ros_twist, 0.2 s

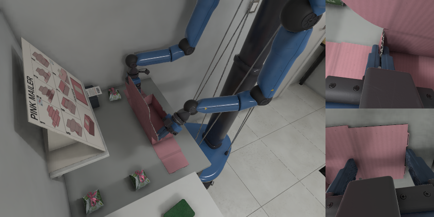R 464 -281 14, -2 3 -100, 10 -99 -3, 94. L 492 111 56, 76 1 -65, 1 -100 0, 7. Base. Camera 772 573 875, -35 -57 -75, -89 45 8

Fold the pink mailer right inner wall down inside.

right_twist: {linear: {x: 0.000, y: 0.002, z: 0.005}, angular: {x: 0.02, y: -0.08, z: -0.01}}
right_gripper: {position: 0.094}
left_twist: {linear: {x: 0.000, y: 0.000, z: 0.000}, angular: {x: 0.00, y: 0.00, z: 0.00}}
left_gripper: {position: 0.000}
cmd_vel: {linear: {x: 0.000, y: 0.000}, angular: {z: 0.00}}
